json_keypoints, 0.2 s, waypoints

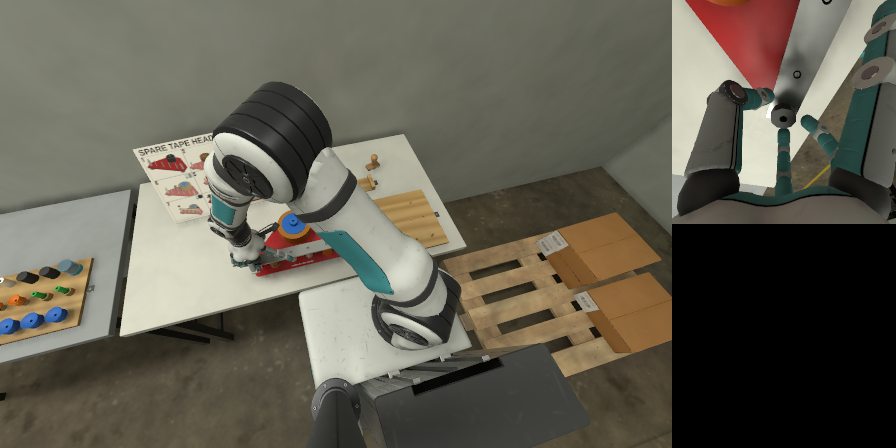R 373 346 986, 0 0 -100, -81 59 0, 47, tips 0 -32 147, 110 -36 132, 18 25 146, -19 26 147, -107 -35 134. Base. Head -15 61. Camera 5 173 1777, 47 -13 -87, -26 -97 0
{"arm": {"points": [372.7, 346.4, 1106.0, 399.9, 326.1, 986.1, 345.4, 365.7, 985.9], "thumb": [0.0, -32.1, 146.8], "index": [110.1, -35.5, 131.7], "middle": [18.1, 25.1, 146.3], "ring": [-19.0, 25.8, 146.6], "little": [-107.1, -34.7, 133.7]}, "base": [0.0, 0.0, 0.000], "head": [-0.262, 1.063]}

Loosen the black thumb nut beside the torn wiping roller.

{"arm": {"points": [373.7, 346.5, 1106.0, 388.9, 316.5, 986.0, 357.6, 375.5, 985.9], "thumb": [0.0, -32.1, 147.0], "index": [112.4, -36.3, 130.1], "middle": [18.4, 25.3, 146.5], "ring": [-18.9, 25.2, 146.7], "little": [-111.6, -35.9, 129.8]}, "base": [-0.2, -0.2, 0.000]}
